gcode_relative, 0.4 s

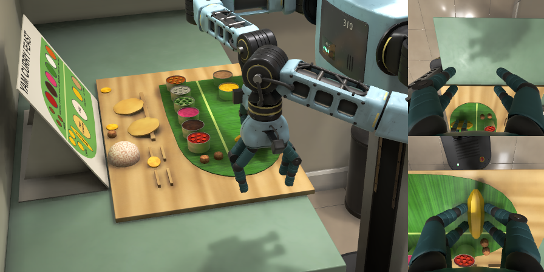R 341 24 48, 0 0 -100, 17 99 0, 24, tips 19 -20 131, 19 20 131, -19 20 130, -19 -20 131. L 449 290 129, 0 0 -100, 99 -17 0, 69, tips 18 43 131, 19 -43 131, -19 -43 131, -19 42 131. Base. Camera 911 1238 843, -29 -81 -51, -93 36 -3

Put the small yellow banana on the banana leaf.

T1 G91 G1 X0.1 Y-0.1 Z-13.1 A0.0 B0.0 C0.0 S9.8
T1 M100 (thumb) 0.0 -1.1 0.1
T1 M100 (index) 0.0 1.2 0.3
T1 M100 (middle) 0.0 1.5 0.7
T1 M100 (ring) 0.0 -1.2 0.2
T2 G91 G1 X0.0 Y0.0 Z0.0 A0.0 B0.0 C0.0 S69.5
